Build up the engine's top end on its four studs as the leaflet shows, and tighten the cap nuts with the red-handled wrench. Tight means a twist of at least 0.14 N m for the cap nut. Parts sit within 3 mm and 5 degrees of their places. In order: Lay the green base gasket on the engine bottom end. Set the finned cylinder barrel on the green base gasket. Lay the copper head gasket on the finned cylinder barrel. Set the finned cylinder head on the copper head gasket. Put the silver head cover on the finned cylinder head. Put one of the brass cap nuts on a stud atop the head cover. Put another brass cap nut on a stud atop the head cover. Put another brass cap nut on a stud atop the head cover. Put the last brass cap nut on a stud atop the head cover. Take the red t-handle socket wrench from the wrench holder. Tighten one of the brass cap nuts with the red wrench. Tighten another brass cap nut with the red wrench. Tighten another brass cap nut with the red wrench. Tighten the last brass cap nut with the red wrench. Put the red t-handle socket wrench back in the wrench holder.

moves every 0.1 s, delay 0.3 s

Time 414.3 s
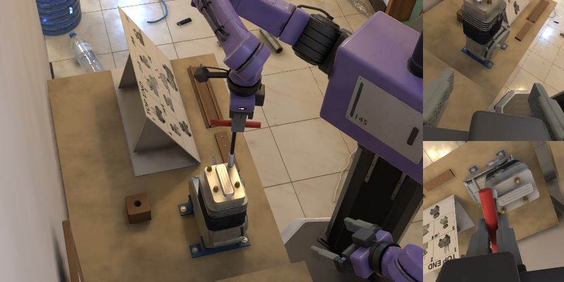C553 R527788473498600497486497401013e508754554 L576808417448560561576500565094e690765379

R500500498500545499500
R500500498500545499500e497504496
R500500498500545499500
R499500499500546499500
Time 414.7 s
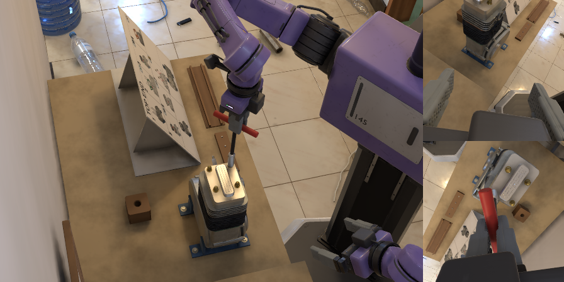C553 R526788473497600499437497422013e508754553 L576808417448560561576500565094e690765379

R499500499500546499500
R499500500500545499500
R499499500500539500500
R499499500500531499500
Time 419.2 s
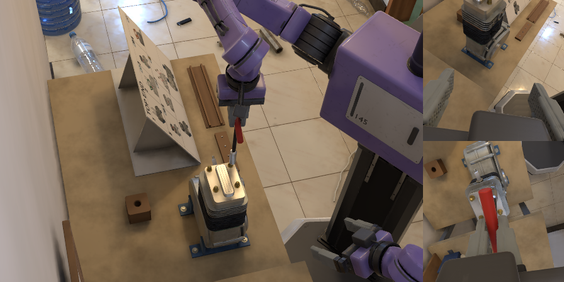C553 R528786475502600500597498526013e510751555 L576808417448560561576500565094e690765379

R499500499501453500500
R500499499501453500500
R500499499501452499500
R500499499500452499500
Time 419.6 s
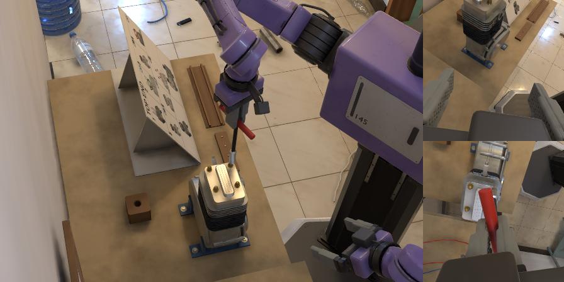C553 R527786476502600501568498573013e510751556 L576808417448560561576500565094e690765379

R499500499500452499500
R499500499500453499500e499501499
R499500499500453500500
R500500499500454500500
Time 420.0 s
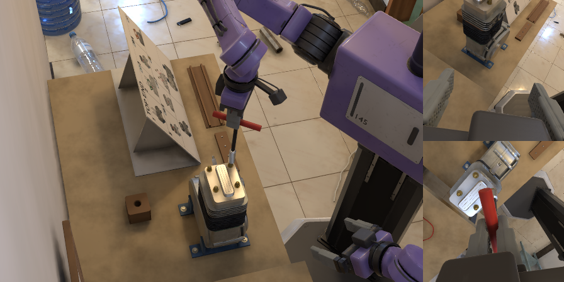C553 R526786476501600502519498598013e510750556 L576808417448560561576500565094e690765379

R500500498501459500500
R500499498501468500500
R500500497501480500500
R500501497
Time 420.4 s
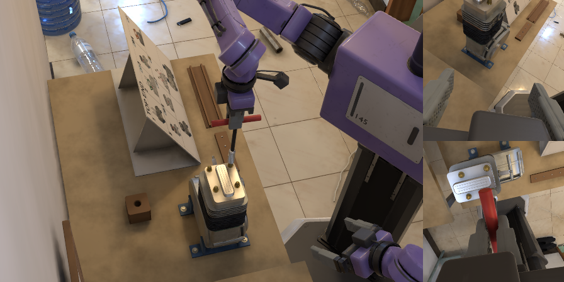C553 R525786476500600502465498594013e510750555 L576808417448560561576500565094e690765379

R500502497
R500503498
R500505499
R500506500
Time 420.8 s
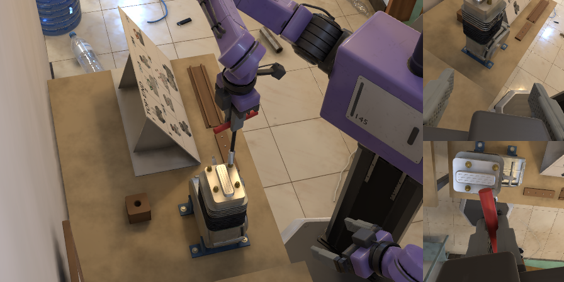C553 R525786475499600503445497583013e510748554 L576808417448560561576500565094e690765379

hold
hold
hold
hold
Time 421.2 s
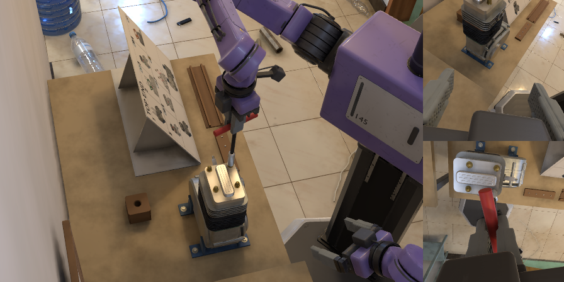C553 R525788474499600503444497583013e510749554 L576808417448560561576500565094e690765379

R500500500500508500507
R500500501500518501500
R500500501499536501500
R500499502499551501500
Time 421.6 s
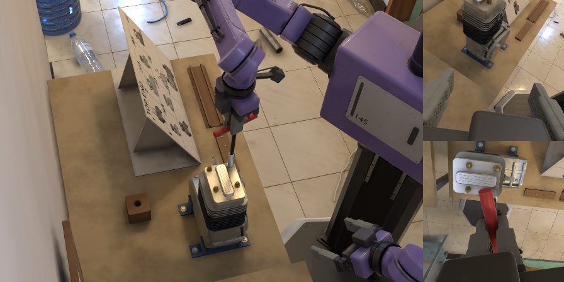C553 R525788474499600503446497584013e510749554 L576808417448560561576500565094e690765379

R500499502499561500500
R500499502499565500500
R500499502500566500500
R500499502500566500500
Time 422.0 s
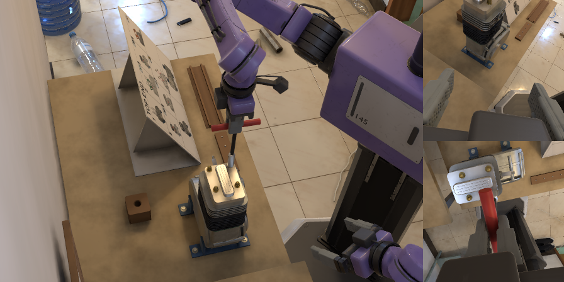C553 R526788475500600503494497600013e510750555 L576808417448560561576500565094e690765379

R501499501499566500500
R501499501499567500500e498506500
R502499501499567500500
R502500501499567500500
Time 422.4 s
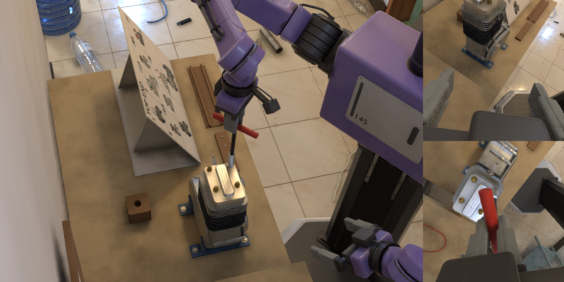C553 R526788475502600502565497576013e510751555 L576808417448560561576500565094e690765379

R502500501499566500500
R502499501499566500500
R502499501500567500500
R502499501500567500500
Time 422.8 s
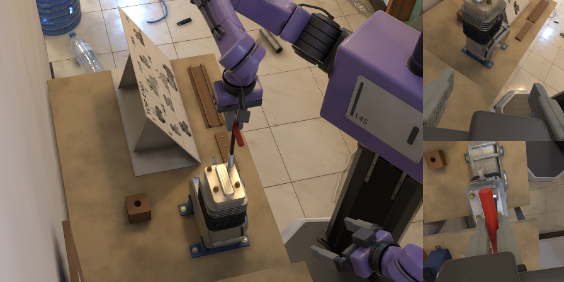C553 R527788475502600500600498508013e509752555 L576808417448560561576500565094e690765379

R502499500500567500500
R502500499500567500500
R502500499500567500500
R502500499500564501500
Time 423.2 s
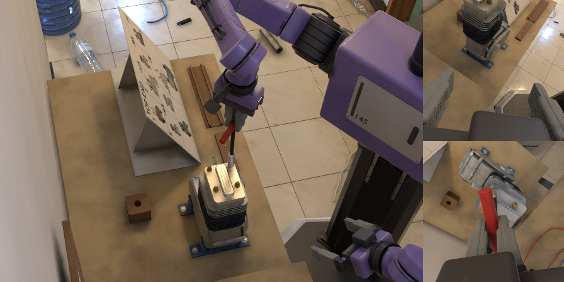C553 R527788474501600498577498436013e509753555 L576808417448560561576500565094e690765379

R502499499500553501500e498504497
R501499499500539501500
R501499499500523500500
hold
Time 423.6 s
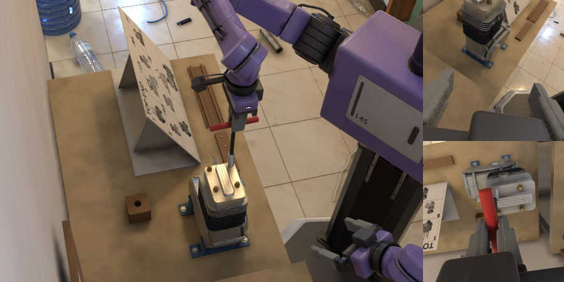C553 R527788474500600498513498401013e508754554 L577808417448560561576500565094e690765379

hold
hold
hold
R500499500500508500500
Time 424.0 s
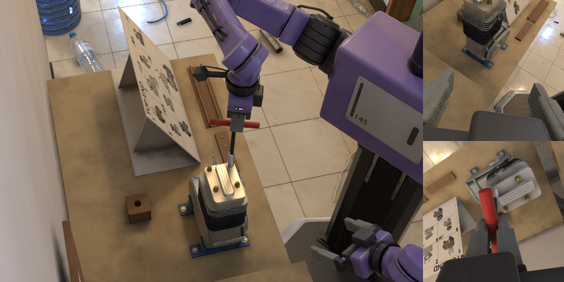C553 R527788474499600498493498400013e508754554 L576808417448560561576500565094e690765379

R501500499500518500500
R501500499500535500500
R501500498500549500500
R501500498500559500500
R500500499500561500500
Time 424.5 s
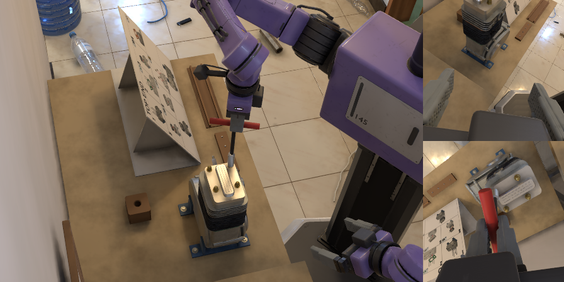C553 R527788474499600498481498402013e508754553 L576808417448560561576500565094e690765379

R500500499500552500500
R500499499500538500500
R500499500500522500500
R500499500
